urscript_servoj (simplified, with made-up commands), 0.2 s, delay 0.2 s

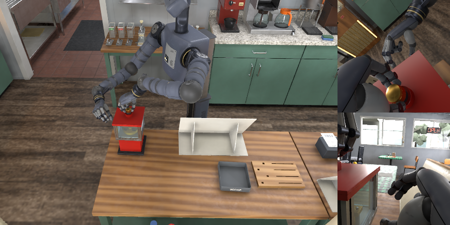R joints 34 15 -39 69 108 -53 -46, 546 55 982, -23 75 -62, 57 62 53, 41, tips 15 19 124, 24 75 125, 6 75 125, -10 40 66, -21 39 60. L joints 109 53 -120 132 55 -48 61, 446 131 1075, -1 0 -100, -85 53 0, 24, tips 15 -27 124, 24 -66 126, 6 -66 125, -10 -43 56, -22 -42 51. Torso joints 812. Base. Camera 759 1207 2000, -35 -67 -65, -89 46 1
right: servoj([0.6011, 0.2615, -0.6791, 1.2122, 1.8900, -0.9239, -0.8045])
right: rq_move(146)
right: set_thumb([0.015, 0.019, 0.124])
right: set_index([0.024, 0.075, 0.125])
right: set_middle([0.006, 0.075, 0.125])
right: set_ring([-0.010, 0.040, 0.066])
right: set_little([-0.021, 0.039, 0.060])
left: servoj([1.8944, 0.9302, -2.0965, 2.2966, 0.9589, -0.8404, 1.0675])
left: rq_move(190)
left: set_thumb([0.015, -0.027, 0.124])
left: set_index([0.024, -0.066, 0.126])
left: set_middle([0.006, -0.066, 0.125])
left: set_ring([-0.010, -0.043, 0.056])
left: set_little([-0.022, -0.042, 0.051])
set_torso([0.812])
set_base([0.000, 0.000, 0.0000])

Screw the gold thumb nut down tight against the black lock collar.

right: servoj([0.5989, 0.2603, -0.6787, 1.2103, 1.8902, -0.9237, -0.8091])
right: set_thumb([0.015, 0.018, 0.124])
left: servoj([1.9517, 0.9507, -2.1736, 2.2150, 1.2474, -0.6200, 0.5373])
left: rq_move(229)
left: set_thumb([0.015, -0.036, 0.122])
left: set_index([0.023, -0.060, 0.124])
left: set_middle([0.006, -0.061, 0.123])
left: set_little([-0.021, -0.042, 0.052])
set_torso([0.813])
set_base([0.000, 0.000, -0.0003])
